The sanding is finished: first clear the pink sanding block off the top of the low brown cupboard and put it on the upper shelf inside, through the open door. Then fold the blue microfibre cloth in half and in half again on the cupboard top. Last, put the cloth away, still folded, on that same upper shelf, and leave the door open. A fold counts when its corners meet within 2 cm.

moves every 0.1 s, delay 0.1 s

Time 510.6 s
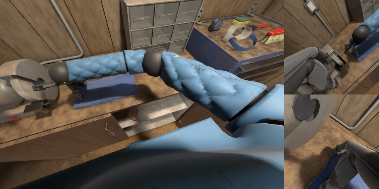C558 R416602324490599489458506591058t517496623i528598624m506544575r487540567e510548316 L395535273501600493516493401034t516478623i526428625m506428624r485427621e360527199

hold
Rt500500501i500496501
Rt500503501
Rt500507501i500493501r500500499
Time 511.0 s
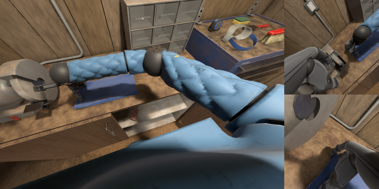C558 R416602324490599489459506591060t517494623i528598625m506544575r487540567e510548316 L395535273501600493516493401034t516478623i526428625m506428624r485427621e360527198

R501497499499500500500t500505501i500496501
R501495499t500500501i500500501
R500491499499498499500t500496500i500505500r500500501
R500486498499496499500r500500501
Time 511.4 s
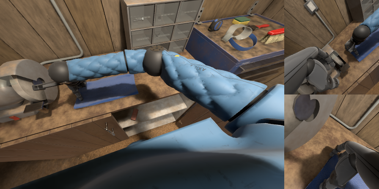C558 R416601324491599487458508591056t517497624i528595626m506544575r487540566e510547316 L395535273501600493516493401034t516478623i526428625m506428624r485427621e360527198

R503483498502492499500e503488504
R506482497505488499500
R507482497506487500500
R507484497506488500500
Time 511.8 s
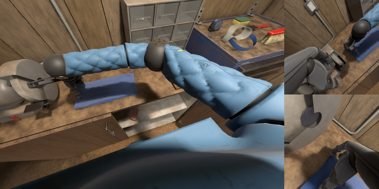C558 R417595323494599490446505584060t517494624i528599625m506544575r487540567e513543319 L395535273501600493516493401034t516478623i526428625m506428624r485427621e360527198

R505487498504491500500
R503492498502494500500
R502495499501497500500
hold
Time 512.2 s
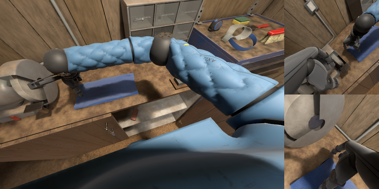C558 R419590323495600495436500577061t517494624i528599625m506544575r487540567e515541321 L395535273501600493516493401034t516478623i526428625m506428624r485427621e360527198

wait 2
Rt500499500m500500501
Rt500498499i500502499m500501511r500499505
Rt500496499i501505499m500510531r500501524
Rt500495499i501507499m500538546r499528549
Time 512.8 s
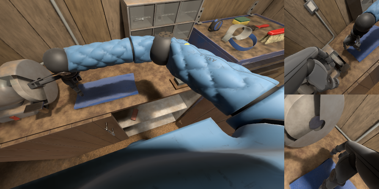C558 R419590323495600495436500577063t516492623i528600625m506544581r487539570e515541321 L395535273501600493516493401034t516478623i526428625m506428624r485427621e360527198

Rt500495499m500560537r496555549
Rm500553518r495564528
Rm500527502r497537507
Rm500511499r498517498
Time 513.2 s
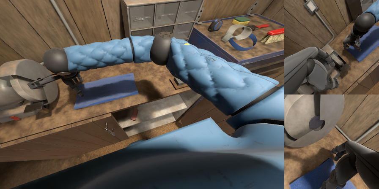C558 R419590323495600495436500577096t516487622i529604624m506601625r483595623e515541321 L395535273501600493516493401034t516478623i526428625m506428624r485427621e360527198

Rm500504500r499508499
R502499499500499500500t500506502i499495501m500494500r500498499
R502499499501497500500t500512502i499489501m500488500r501490499
R502499499501494500500t500517502i499489500
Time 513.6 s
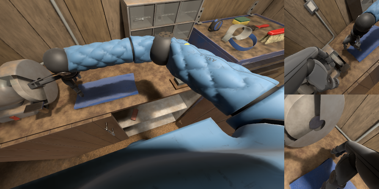C558 R419590323495600495435500576095t516490623i528600625m506602625r482602622e516541321 L395535273501600493516493401034t516478623i526428625m506428624r485427621e360527198

R502499499501489500500i499493499m500489500r501490500
R503499499501486500500t500509500i499494499m500488500r501488500
R504499499501485500500t500509500i499490500m500488500r501488500
R503499499501484500500t500510500i499489500m500488500r501488500
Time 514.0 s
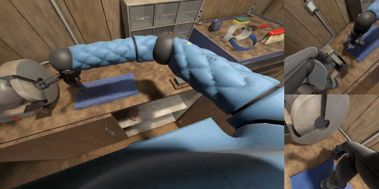C558 R419590323496600496423499563066t517506624i527589625m506587625r484587621e519541323 L395535273501600493516493401034t516478623i526428625m506428624r485427621e360527198

R503499499501483499500t500509500i499489500m500495500r500495500e506499504
R503499499501483499500t500507500i500496500m500495500r500495500
R503499499501483500500t500501500i500496500m500497500
R504499499501483500500t500502500m500497500
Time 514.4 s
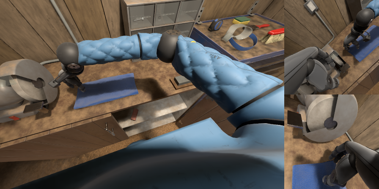C558 R420590322498600497409499541046t517516624i526578625m506579625r485578621e522541324 L395535273501600493516493401034t516478623i526428625m506428624r485427621e360527198

R504500499501483500500t500501499i500497499
R503501498501483500500t501508498i500494499m500497499
R503501499501484499500t500501500i500500499m500499500
R503501499501484499500i500501500
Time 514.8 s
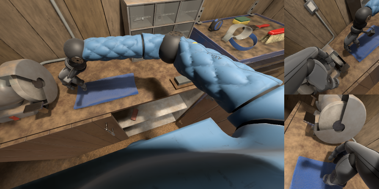C558 R421591322499600498401499516038t517520623i526573624m506575624r485577621e523543325 L395535273501600493516493401034t516478623i526428625m506428624r485427621e360527198

R502502498501484500500e498503498
R502504498501485500500t500499500i500501501m500501500
R502506498501486500500
R501508498501486500500
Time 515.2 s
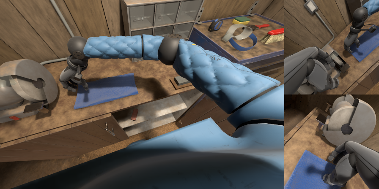C558 R422593322500600500400500492042t517518624i526576625m506576625r485577621e522545324 L395535273501600493516493401034t516478623i526428625m506428624r485427621e360527198

R500508498500487500500
R500507498500490500500
R501505498500494500500
R501502499500497500500
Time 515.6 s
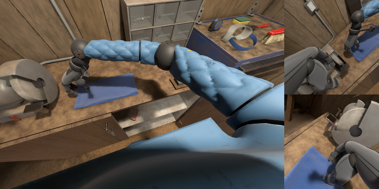C558 R421597321500600500403500475042t517518624i526576625m506576625r485577621e520549322 L395535273501600493516493401034t516478623i526428625m506428624r485427621e360527198

hold
hold
hold
R502505499
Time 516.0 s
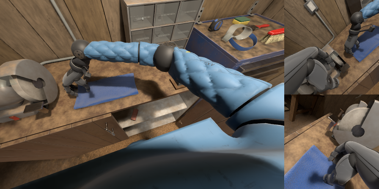C558 R421598321500600500404500473042t517518624i526576625m506576625r485577621e520549322 L395535273501600493516493401034t516478623i526428625m506428624r485427621e360527198

R503511499
R503510500
R502505500
R502503499
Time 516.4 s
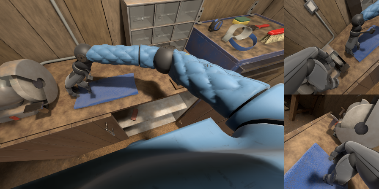C558 R421601321500600500404500473042t517518624i526576625m506576624r485577621e520551322 L395535273501600493516493401034t516478623i526428625m506428624r485427621e360527198

hold
R502503500
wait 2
Rt500503500i500497500m500498501r500497500
Rt500504499m500499500r501493500
Rt500510499i500494499m500498500
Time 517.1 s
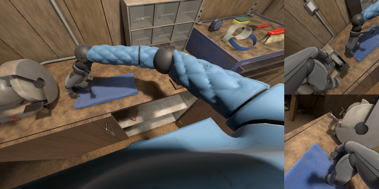C558 R421601321500600500404500473040t517518624i526574625m506575625r485574621e520551322 L395535273501600493516493401034t516478623i526428625m506428624r485427621e360527199

Rt501516497i499491498m500496499
Rt501515497i499491498m500496499r500498500
R503503499t501512498i499492499m500495500r500497500
Rt501508499m500496500r500496500
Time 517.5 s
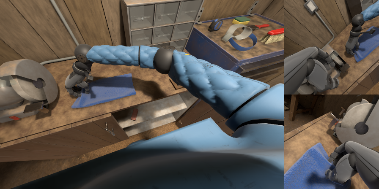C558 R421602321500600500404500473019t518533621i525566623m506571623r485569621e520551322 L395535273501600493516493401034t516478623i526428625m506428624r485427621e360527198

Ri500495499m500496500r500496500
Rt500505499i500495499m500496500r500496500
Rt500505499i500495499m500496500r500496500
Rt500505498i500495499
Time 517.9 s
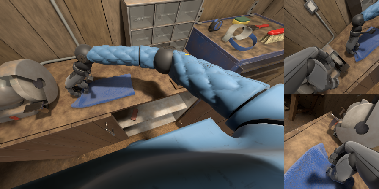C558 R421602321500600500404500473011t518537621i525562623m506566623r486564621e520552322 L395535273501600493516493401034t516478623i526428625m506428624r485427621e360527199

Rt500506499i500495500m500497500r500497500
Rr500497500
Ri500495499
Rt501507498i499494499m500497500r500497500
Rm500496500
Rt501508498i499493499r500498500
Ri499493498r500498500
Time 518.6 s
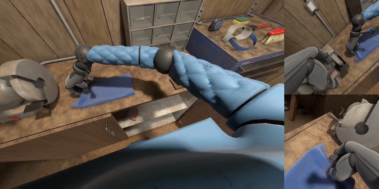C558 R421601321499600500404499473006t518538622i525560624m506562624r486559621e520551322 L395535273501600493516493401034t516478623i526428625m506428624r485427621e360527199

Rt501509497m500497499r500498500
Ri499492497m500496499r500497500
hold
Rt501509497
R504499500
R506495501
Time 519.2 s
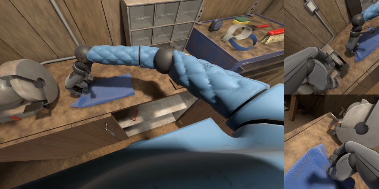C558 R421601321500600500404500473005t518538622i525559624m506561623r487556621e520551322 L395535273501600493516493401034t516478623i526428625m506428624r485427621e360527199

R510487502
R513478502e511488508
R517473503t501510497e515485510
R520471504e517486510
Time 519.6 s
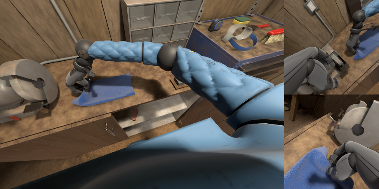C558 R426595322500600500404500473005t518539622i525559624m506560624r487556621e526547325 L395535273501600493516493401034t516478623i526428625m506428624r485427621e360527198

R524470506e521487510
R529470508i499492498m500497499r500499500e525488510
R535475509e530491510
R538483510e534495509
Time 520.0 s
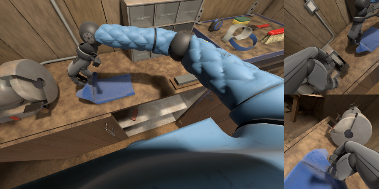C558 R437583326500600501404500473004t517539622i525559624m506560624r487556621e538542330 L395535273501600493516493401034t516478623i526428625m506428624r485427621e360527198

R539495511t501510496i499491497m500496499r500499500e535500508
R539507511t501511496
R535516510
R530520508
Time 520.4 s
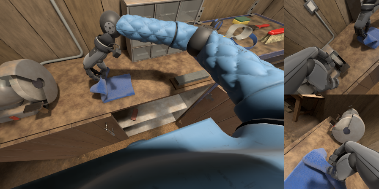C558 R454582331500600500404500473004t517539622i525559624m506559624r487555621e554543333 L395535273501600493516493401034t516478623i526428625m506428624r485427621e360527198

R525522506
R520521505
R514516503
R508509502
